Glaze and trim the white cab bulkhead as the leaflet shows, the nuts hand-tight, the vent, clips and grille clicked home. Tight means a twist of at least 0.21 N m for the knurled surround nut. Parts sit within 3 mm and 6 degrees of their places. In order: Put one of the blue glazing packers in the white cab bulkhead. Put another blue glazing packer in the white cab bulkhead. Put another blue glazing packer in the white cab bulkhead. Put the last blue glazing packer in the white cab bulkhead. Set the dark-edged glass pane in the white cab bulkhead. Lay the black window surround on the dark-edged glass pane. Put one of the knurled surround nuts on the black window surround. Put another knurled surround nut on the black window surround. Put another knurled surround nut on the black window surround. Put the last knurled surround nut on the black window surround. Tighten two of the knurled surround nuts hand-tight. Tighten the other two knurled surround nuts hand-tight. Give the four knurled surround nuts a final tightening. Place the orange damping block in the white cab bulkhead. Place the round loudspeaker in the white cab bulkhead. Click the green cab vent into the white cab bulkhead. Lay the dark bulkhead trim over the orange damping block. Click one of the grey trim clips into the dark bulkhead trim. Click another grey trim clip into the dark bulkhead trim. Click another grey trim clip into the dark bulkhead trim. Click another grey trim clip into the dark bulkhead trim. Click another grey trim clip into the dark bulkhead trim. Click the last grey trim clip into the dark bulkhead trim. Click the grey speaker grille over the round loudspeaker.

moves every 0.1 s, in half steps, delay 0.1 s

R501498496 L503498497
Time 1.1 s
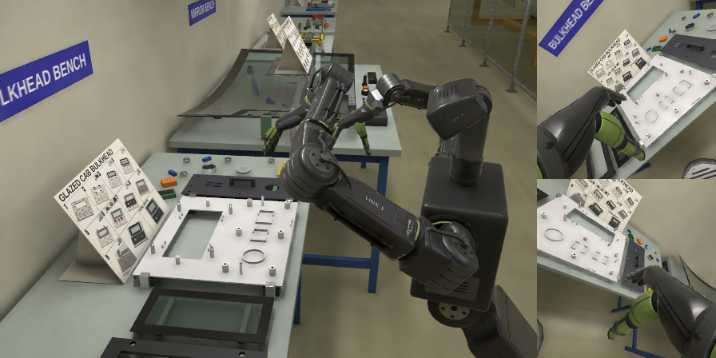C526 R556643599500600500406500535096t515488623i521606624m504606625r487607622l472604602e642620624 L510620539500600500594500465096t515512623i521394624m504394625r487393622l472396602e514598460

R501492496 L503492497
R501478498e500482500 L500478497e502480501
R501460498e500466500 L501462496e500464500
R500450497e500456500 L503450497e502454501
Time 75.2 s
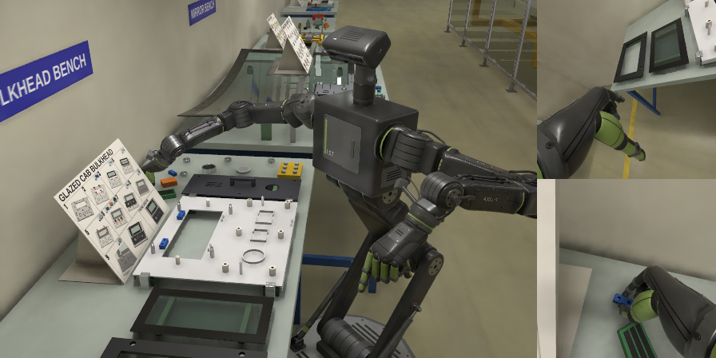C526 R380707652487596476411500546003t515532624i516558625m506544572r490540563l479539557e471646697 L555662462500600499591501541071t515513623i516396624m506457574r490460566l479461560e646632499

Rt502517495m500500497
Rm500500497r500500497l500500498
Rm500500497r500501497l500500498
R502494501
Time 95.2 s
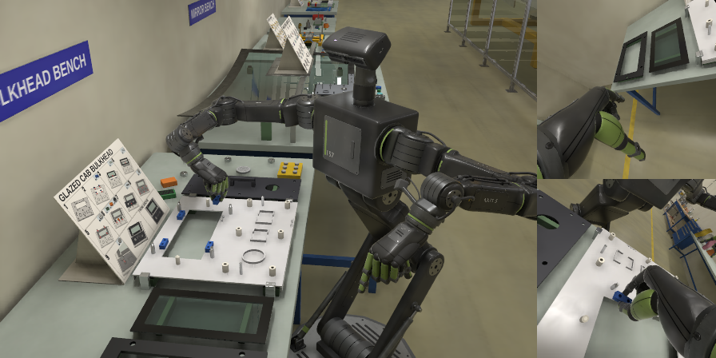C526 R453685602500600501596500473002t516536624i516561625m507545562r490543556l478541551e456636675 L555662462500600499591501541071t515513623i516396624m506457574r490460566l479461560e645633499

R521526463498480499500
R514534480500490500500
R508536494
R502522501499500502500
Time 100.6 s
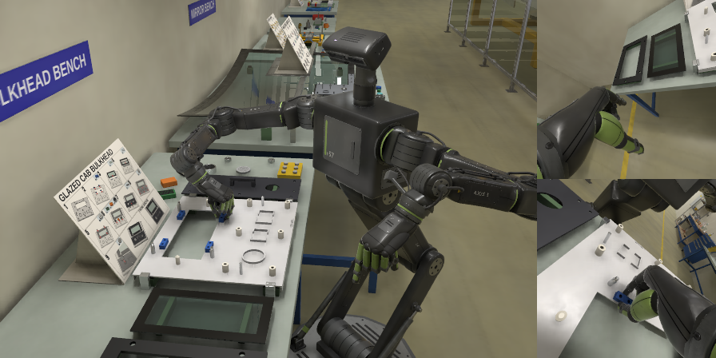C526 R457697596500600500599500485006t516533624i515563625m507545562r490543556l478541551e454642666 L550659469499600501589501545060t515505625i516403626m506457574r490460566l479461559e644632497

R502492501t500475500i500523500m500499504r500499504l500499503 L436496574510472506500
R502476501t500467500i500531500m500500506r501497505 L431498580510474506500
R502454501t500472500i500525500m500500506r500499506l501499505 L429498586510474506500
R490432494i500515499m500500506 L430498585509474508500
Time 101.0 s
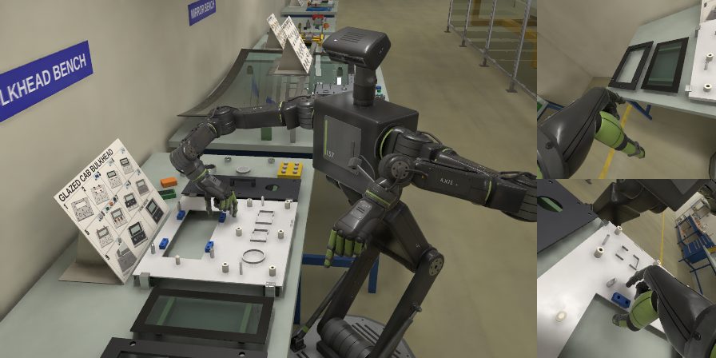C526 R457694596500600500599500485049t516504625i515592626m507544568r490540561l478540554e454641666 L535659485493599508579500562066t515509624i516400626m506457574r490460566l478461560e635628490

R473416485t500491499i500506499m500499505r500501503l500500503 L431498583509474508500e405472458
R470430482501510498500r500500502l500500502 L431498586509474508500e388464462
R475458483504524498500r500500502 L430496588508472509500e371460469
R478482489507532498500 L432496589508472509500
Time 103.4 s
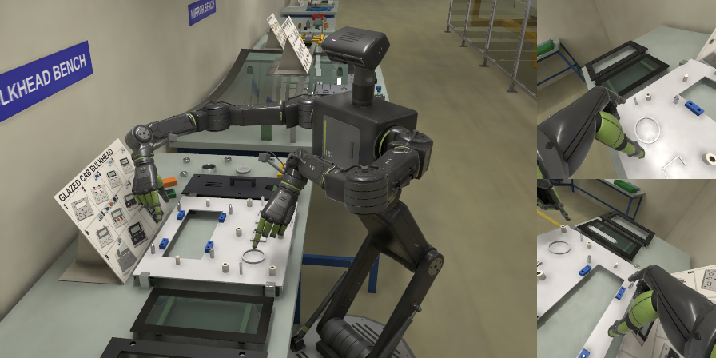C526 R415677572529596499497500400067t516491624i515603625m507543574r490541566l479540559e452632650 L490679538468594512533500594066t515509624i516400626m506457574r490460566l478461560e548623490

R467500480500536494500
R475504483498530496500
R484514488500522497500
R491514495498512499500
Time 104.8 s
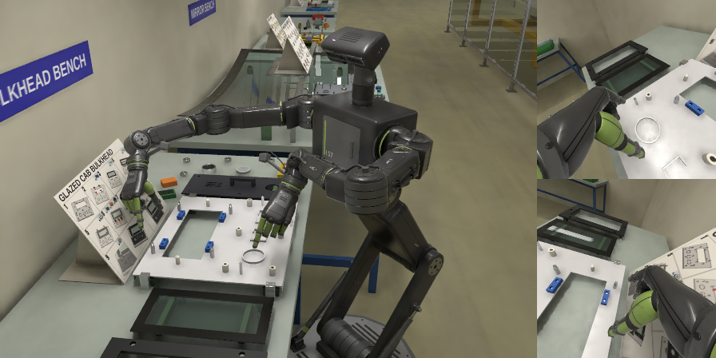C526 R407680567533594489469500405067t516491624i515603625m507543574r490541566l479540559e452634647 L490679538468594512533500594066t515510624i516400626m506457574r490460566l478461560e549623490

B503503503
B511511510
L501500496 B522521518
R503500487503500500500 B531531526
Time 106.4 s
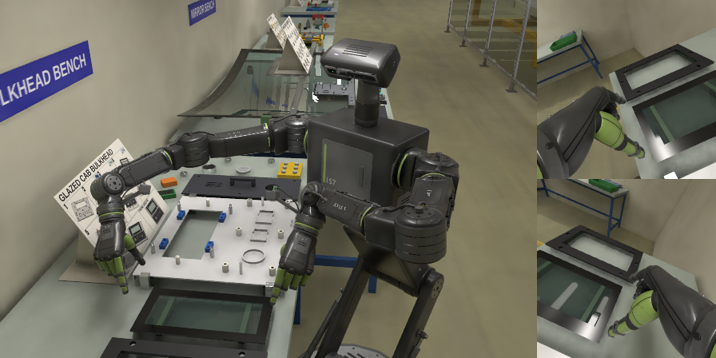C526 R413679494534594496487500401067t516491624i515603625m507543574r490541566l479540559e441634581 L499679482466594505515500599066t515510624i516400626m506457574r490460566l478461560e565623445

hold
hold
hold
hold
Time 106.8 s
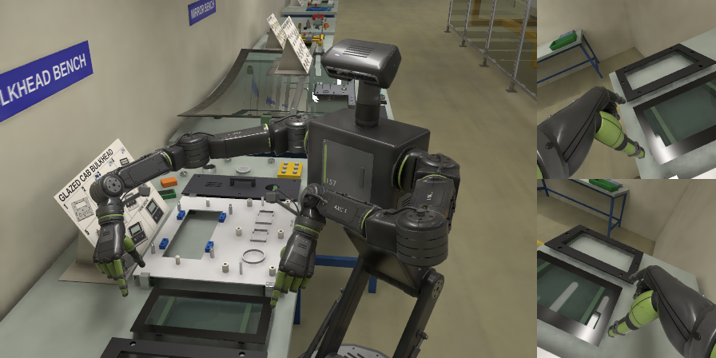C526 R413680493534594496488500401067t516491624i515603625m507543574r490541566l479540559e441634580 L499679480466594506515500599066t515510624i516400626m506457574r490460566l478461560e566623445

R499516507 L499518504
R495538509 L496540505
R496556507500502500500 L497558503
R500562503 L500564500
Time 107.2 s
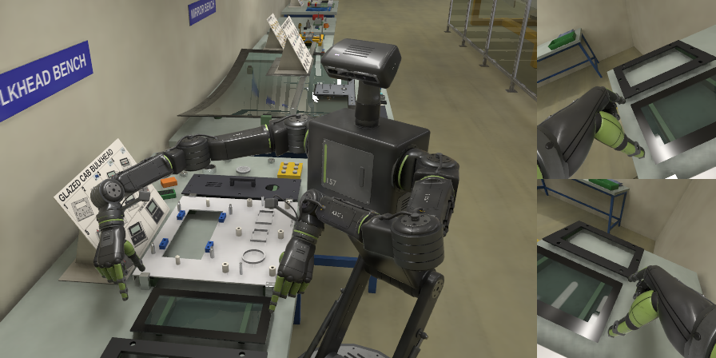C526 R412685494534594496487500401067t516491624i515603625m507543574r490541566l479540559e441636580 L498685481466594506515500599066t515510624i516400626m506457574r490460566l478461560e564626445

R504554501 L504552501e496528502
R506536500 L506534502e493514505
R504514501 L504516501e500510500
R504502501 Le499502502
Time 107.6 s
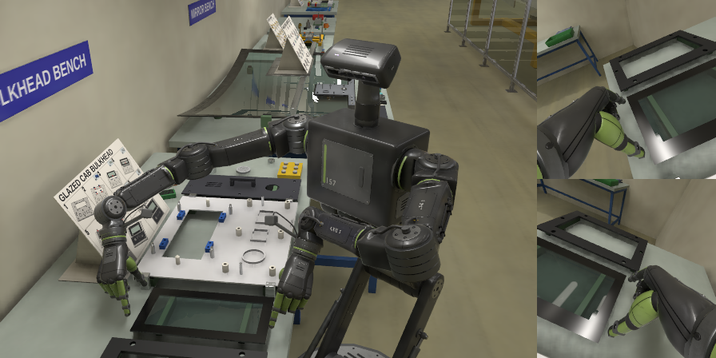C526 R412696494534594496487500401067t516491624i515603625m507543574r490541566l479540559e442642580 L498696482466594506515500599066t515510624i516400626m506457574r490460566l478461560e563632446

hold
hold
hold
hold
R501510498 L501512498
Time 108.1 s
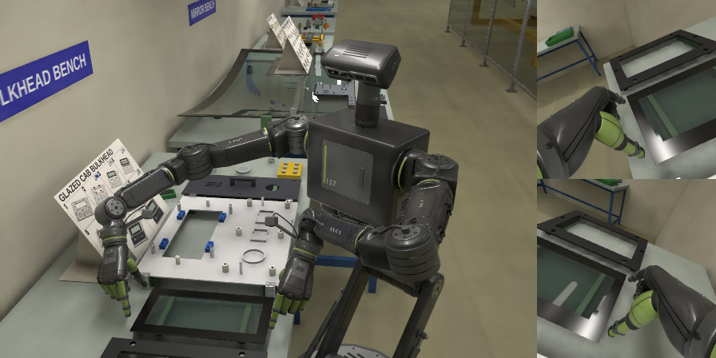C526 R412696494534594496487500401067t516491624i515603625m507543574r490541566l479540559e442643580 L498696482466594505515500599066t515510624i516400626m506457574r490460566l478461560e563632446

R500522497 L500526497
R503530497 L500532500
R503526497 L502528501
R502520501 L503522500499500502500
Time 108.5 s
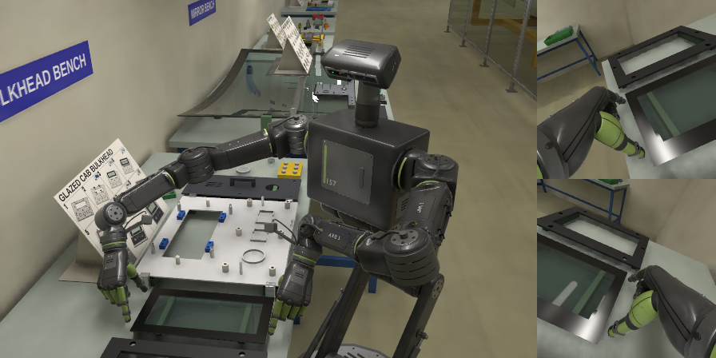C526 R411701494534594496487500401067t516491624i515603625m507543574r490541566l479540559e443645577 L498701481466594505515500599066t515509624i516400626m506457574r490460566l478461560e562636446

R503512500 L503514500
R503504500 L504506501
hold
L503498500
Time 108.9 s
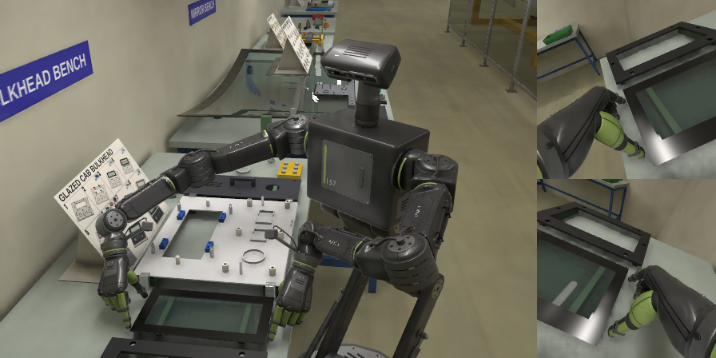C526 R411704493534594496487500401067t516491624i515603625m507543574r490541566l479540559e444647576 L498704481466594505515500599066t515510624i516400626m506457574r490460566l478461560e562638446

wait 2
R506498502 L500498500
R510498501 L496498502
R514498499 L492498503
R514496499 L490498502
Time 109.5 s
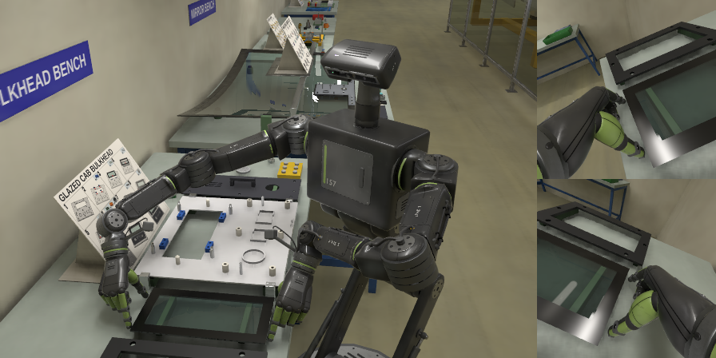C526 R412704493534594496487500401067t516491624i515603625m507543574r490541566l479540559e444647577 L497705481466594505515500599066t515510624i516400626m506457574r490460566l478461560e562638447

R514496499 L492498501
R514496499 L490498502i500496499
R516498500 L490496502
R514498499498498499500 L493496502i501495498
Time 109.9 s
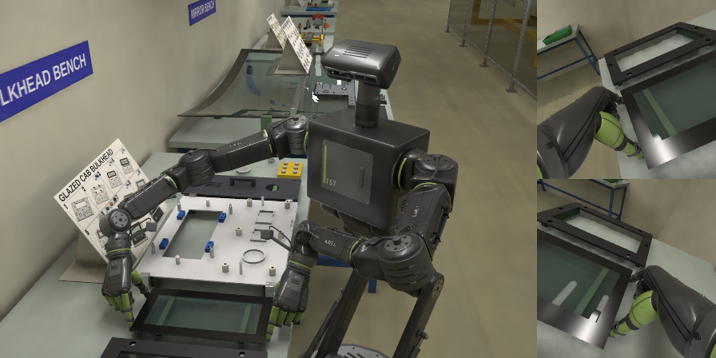C526 R414704493534594496486500401067t514491624i513603624m507543574r490541566l479540559e443647579 L495705481466594505515500599066t513510624i514400625m506457574r490460566l478461560e560639447

R514486496i503500500 L496484502i502496499
R514464496i504500500 L496464502t505500500i503496499
R514438496t505499500i505500501 L494438500t506501500i504496499
R514418499 L495418503t507502500i505497499
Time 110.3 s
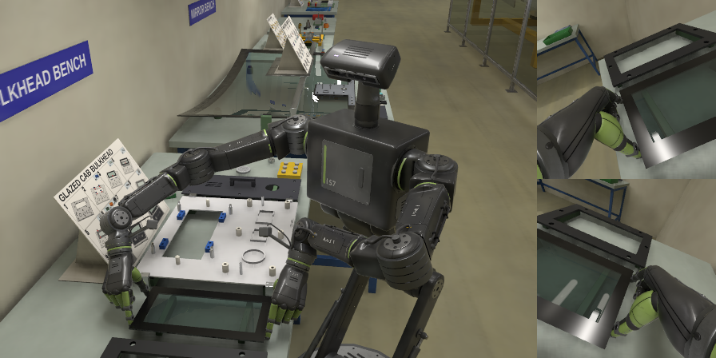C526 R414702493534594495486500401067t512491624i512603624m507543574r490541566l479540559e443646580 L495702481467594505515500599066t511508624i512397624m506457574r490460566l478461560e560637447

R515418505t506499500i506500501 L493418505500502503500t508502500
R513434516498500499500t507499500i507499501 L490434512500506503500t509502500i506496499
R511456520500504497500t507499500 L487456510502508501500t509501500
R514476520500506497500t508499500i508499501 L486476501502510501500t510501500i507495499
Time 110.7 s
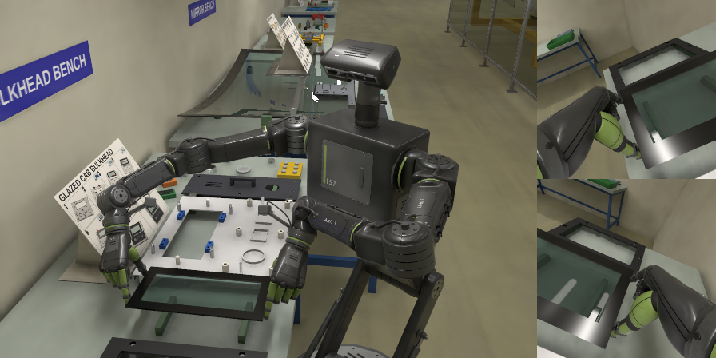C526 R414687496533594494485500401067t512491624i512603624m507543574r490541566l479540559e440640586 L494687482466594505516500599067t511509623i513398625m506457574r490460566l478461560e561630446

R518486518498506499500 L488486492500512503500t511501500
R520490517500508500500i508499501 L489488491500514503500i507495499
R521492518501508498500t508499499 L489490491500514503500t512500500
R520492520500506497500t509501500i508499501 L488490492500512503500t512499500i507496499
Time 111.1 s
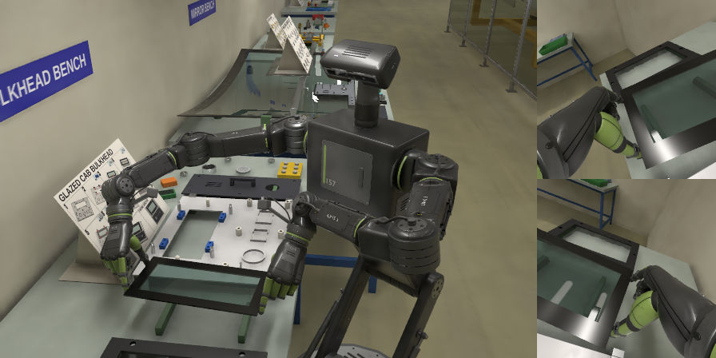C526 R413684501533594492476500403067t513491623i513603624m507543574r490541566l479540559e440638594 L493685481468594508524500597067t512509623i514398625m506457574r490460566l478461560e564628445

R520492520498506499500t509502500i508499501 L485490493500512503500t512498500
R520494520498508499500t509502501i509497502 L485490493500512503500t512498501
R521494518498506499500i508496502 L487490494500512503500
R521494518498506499500t510501500i508494502 L485492495500512503500t512498501
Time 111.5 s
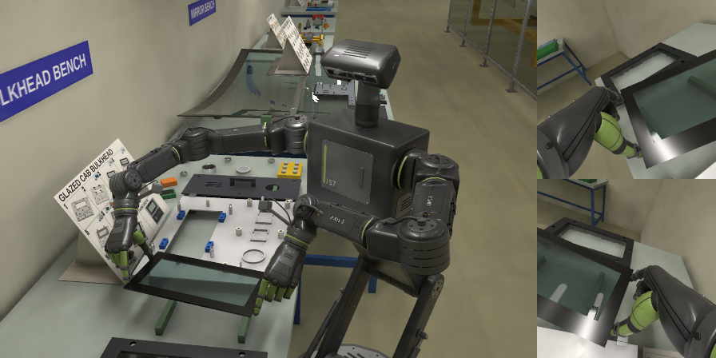C526 R414684507532594489468500405066t515493623i514604624m507543574r490541566l479540559e440637602 L492684479469594511532500595066t514508623i516398625m506457574r490460566l478461560e568627444

R521494518498506499500t508501500i507493502 L484492497500512503500t513498500
R521494521500506497500i508493502 L484492497500512503500
R521496521500508497500i507492503 L484492497502512504500t514498500i504495498
R521496521500508500500i507491503 L483494498502512504500
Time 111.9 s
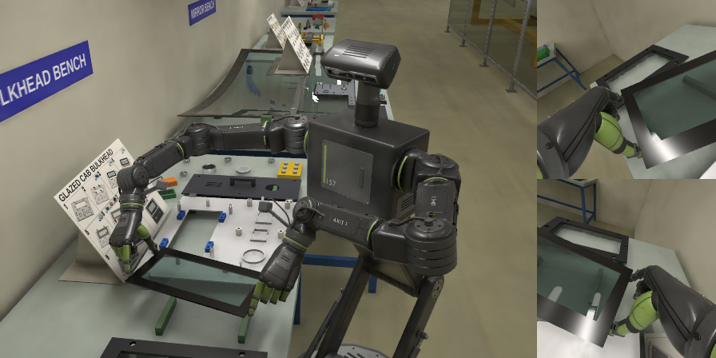C526 R414683512531594486461500408065t517492623i515602624m507543574r490541566l479540559e440637610 L490684477470594513540500592066t514508623i517398625m506457574r490460566l478461560e570627443

R523496520500506500500t505502500i506490503 L483494498500512503500i503495498
R523494520498506499500 L483494498500512503500i503495498
R523494520500506497500i506490502 L484492500500512503500t513499500
R521496518500506497500i506490502 L484492500500510503500t512499500i502494497
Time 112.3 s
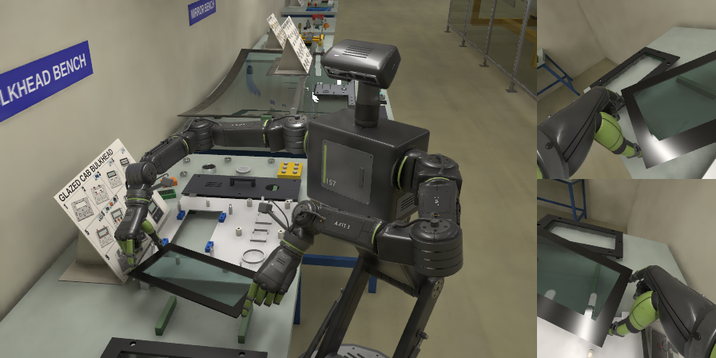C526 R415683518530594484452500412063t518493623i516600625m507543574r490541566l479540559e442636617 L487684476471594516548500588066t514508623i517397625m506457574r490460566l478461560e573627442

R521496518498506499500i506491502 L483494498500510503500
R523496520500506500500t503501500i506492502 L482494500500510503500t511499500i502493497
R524494518500506500500t502501500 L483494501500510503500
R523494517498506499500t501501500 L483494501502510501500t510499501i501493497
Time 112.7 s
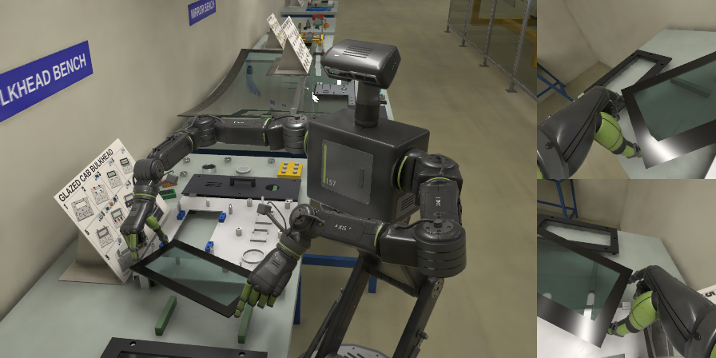C526 R417684524528594481445500416061t519493623i516596626m507543574r490541566l479540559e444635624 L485684475472594519556500583066t513507623i516397625m506457574r490460566l478461560e574627442

R523496517498506499500 L483494501502510501500i501493497
R523496517500506500500t500501500i505493502 L480492501500510503500i501493497
R523496517500506500500 L482492503500510503500t511498501i501493497
R523494517498506499500i505495501 L482494503502510501500
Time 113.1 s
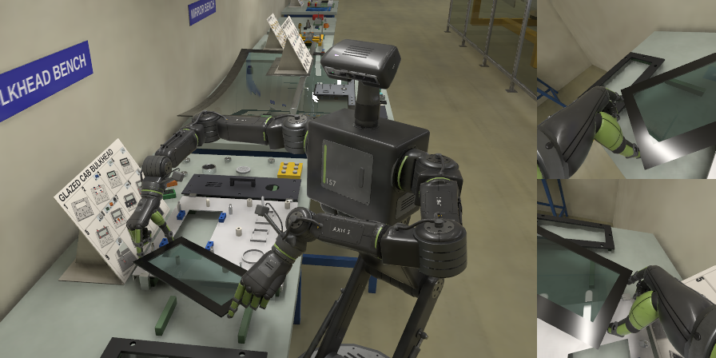C526 R418684529527594479438500421059t518494623i516594627m507543574r490541566l479540559e447634630 L482684475474594521563500578067t511508623i516395624m506457574r490460566l478461560e574627442

R523494517498506499500 L480494504502510501500
R523494517498506499500t498498501i505497501 L480494504500510503500i501494497
R524496515498506499500t497497501 L480494504500510503500
R524496515500506500500t497497500i505497501 L479494506502510501500
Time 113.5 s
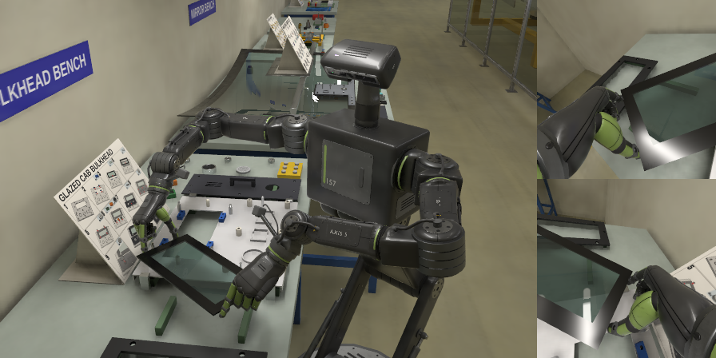C526 R420683534525594477432500427059t518494624i516594627m507543574r490541566l479540559e449633636 L478684474476594523569500572068t510509623i515394624m506457574r490460566l478461560e573627442

R524496515499506502500 L479492506502510501500
R525494514497506500500i505497501 L481492507502510501500t512497501
R525494514498506499500t500499500 L481494507502510501500i501495498
R524494512498506499500i505497501 L479494509502510501500
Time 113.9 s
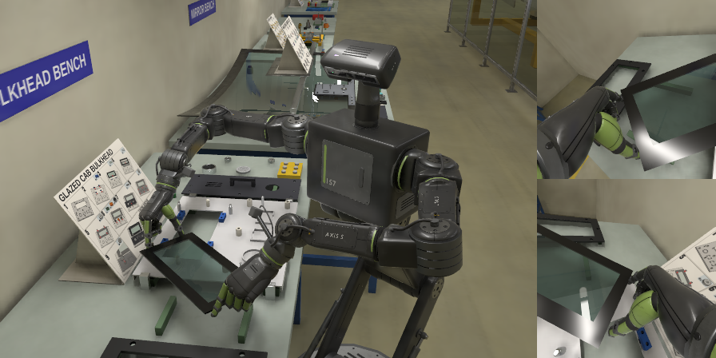C526 R423684539523594475425500433063t515491624i516595626m507543574r490541566l479540559e452632641 L475684474478594525575500566068t510509623i515394623m506457574r490460566l478461560e572627442

R524494512499504502500 L479494509502510501500i501496498
R524494512499504502500i505497501 L479492509502508501500i501497498
R525494511497506500500 L478492510502508501500i501498499
R525496511497506500500 L478494510502510501500
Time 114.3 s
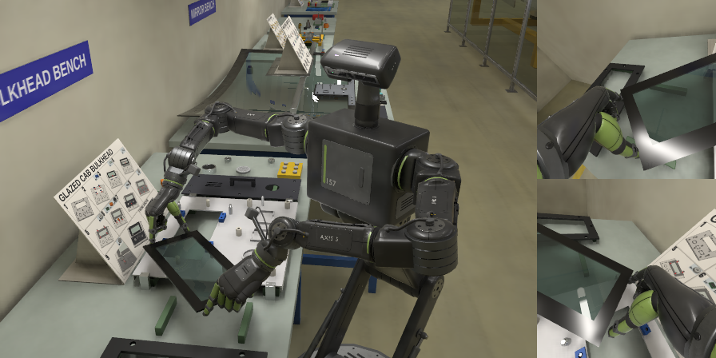C526 R425684543521594473420500440065t515490624i515597626m507543574r490541566l479540559e456631645 L471684474480594527580500560067t509507623i515394623m506457574r490460566l478461560e570627443

R525496511500504500500i506496501 L480494511503510503500
R525494511500504500500 L480494511503510503500
R525494508497506500500 L478492513502510501500
R525494508497506500500i507495502 L478492513502510501500
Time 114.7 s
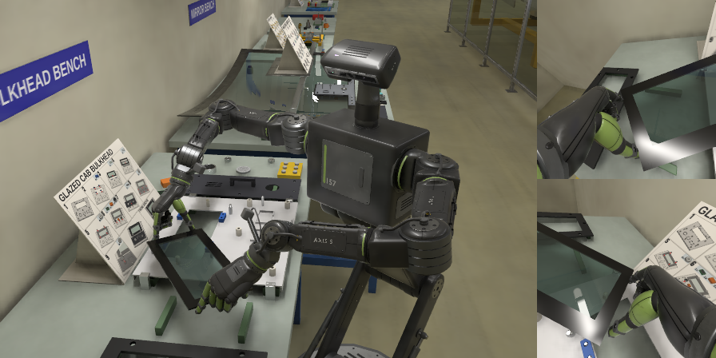C526 R428684548519594472415501447065t515490624i514598625m507543574r490541566l479540559e459630649 L467684475482594528585501552067t509508623i515395624m506457574r490460566l478461560e568627444

R525494508497504500500i507494502 L477492515502510501500
R525494508499504502500i507493502 L479494516503510500500
R525494508499504502500i507492502 L479494516503508500500
R526494507497504500500 L479494516502508501500
